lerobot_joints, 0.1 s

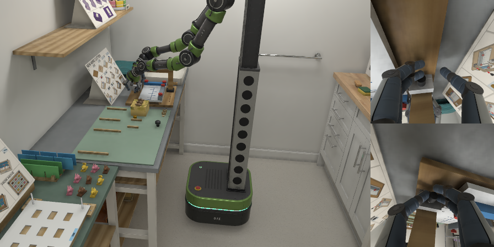R joints 10 26 45 60 -55 125, 636 -173 46, -7 48 -88, -90 -40 -15, 9, tips 0 -13 145, 12 10 146, -12 14 147. L joints -23 21 56 -14 -25 -138, 648 -44 50, 17 -33 -93, 98 6 17, 30, tips 0 24 145, 12 -23 147, -12 -23 146. Torso joints 816. Base. Camera 68 2134 949, 8 -88 -46, -99 -11 3
{"right_j1.pos": 9.7, "right_j2.pos": 26.1, "right_j3.pos": 45.4, "right_j4.pos": 59.7, "right_j5.pos": -54.7, "right_j6.pos": 125.1, "right_grip.pos": 7, "right_thumb_x.pos": 0.0, "right_thumb_y.pos": -13.5, "right_thumb_z.pos": 145.1, "right_index_x.pos": 11.5, "right_index_y.pos": 10.2, "right_index_z.pos": 145.7, "right_middle_x.pos": -11.5, "right_middle_y.pos": 14.3, "right_middle_z.pos": 146.7, "left_j1.pos": -23.1, "left_j2.pos": 21.2, "left_j3.pos": 55.5, "left_j4.pos": -14.2, "left_j5.pos": -24.7, "left_j6.pos": -137.9, "left_grip.pos": 24, "left_thumb_x.pos": 0.0, "left_thumb_y.pos": 24.1, "left_thumb_z.pos": 145.3, "left_index_x.pos": 11.5, "left_index_y.pos": -22.8, "left_index_z.pos": 146.7, "left_middle_x.pos": -11.5, "left_middle_y.pos": -23.2, "left_middle_z.pos": 146.3, "t1.pos": 815.7, "forward.pos": 0.0, "left.pos": 0.0, "turn_left.pos": 0.0}

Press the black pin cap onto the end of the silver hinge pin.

{"right_j1.pos": 10.2, "right_j2.pos": 26.5, "right_j3.pos": 44.8, "right_j4.pos": 59.9, "right_j5.pos": -54.9, "right_j6.pos": 124.6, "right_grip.pos": 0, "right_thumb_x.pos": 0.0, "right_thumb_y.pos": -8.3, "right_thumb_z.pos": 143.3, "right_index_x.pos": 11.5, "right_index_y.pos": 8.1, "right_index_z.pos": 144.8, "right_middle_x.pos": -11.5, "right_middle_y.pos": 6.8, "right_middle_z.pos": 144.7, "left_j1.pos": -22.8, "left_j2.pos": 19.6, "left_j3.pos": 56.6, "left_j4.pos": -13.5, "left_j5.pos": -20.4, "left_j6.pos": -138.3, "left_grip.pos": 24, "left_thumb_x.pos": 0.0, "left_thumb_y.pos": 25.1, "left_thumb_z.pos": 145.3, "left_index_x.pos": 11.5, "left_index_y.pos": -22.9, "left_index_z.pos": 146.6, "left_middle_x.pos": -11.5, "left_middle_y.pos": -23.3, "left_middle_z.pos": 146.3, "t1.pos": 815.8, "forward.pos": 0.0, "left.pos": -0.1, "turn_left.pos": 0.0}
